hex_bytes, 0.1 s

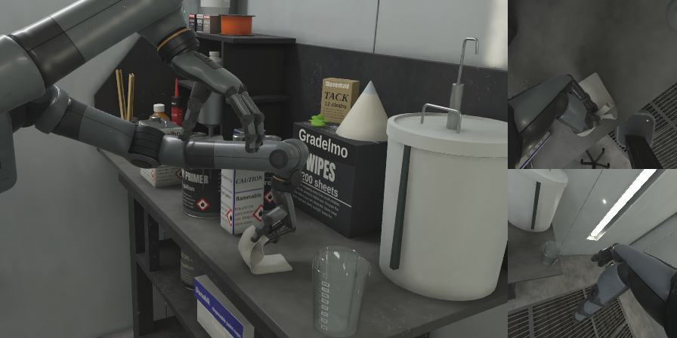R -47 197 796, 0 100 0, 96 0 -27, 96, tips 17 -13 122, 29 106 123, 6 107 125, -18 107 121. L 35 535 1132, -69 66 -29, -61 -75 -26, 0, tips 16 -30 124, 23 -43 122, 6 -43 122, -14 -43 56. Camera 598, 1 30 95, 100 -3 0

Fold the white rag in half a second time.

7FF8008008008008000008008008008008008008008008008008008007FC7FD7FE7D97F07F7FFF800800800800800800800800800800800800
